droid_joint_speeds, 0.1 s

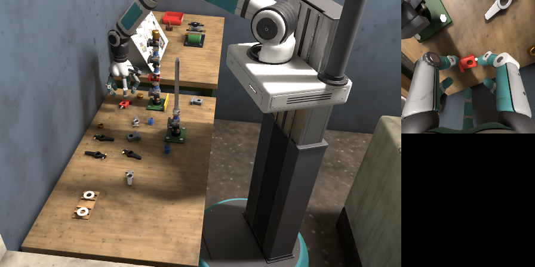R joints 47 71 69 0 40 -34, 496 -467 82, 0 0 -100, 97 -23 0, 70, tips 0 -43 146, 41 -13 146, 25 34 146, -25 35 146, -41 -14 146. Torso joints 852. Base. Camera 618 1004 937, -26 -76 -60, -96 28 6

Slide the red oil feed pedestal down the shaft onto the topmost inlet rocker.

[0.00, 0.12, -0.10, 0.00, -0.02, 0.00, 0.56, 0.000, 0.000, 0.000, 0.000, 0.000, 0.000, 0.000, 0.000, 0.000, 0.000, 0.000, 0.000, 0.000, 0.000, 0.000, -0.002, 0.000, 0.000, 0.00]
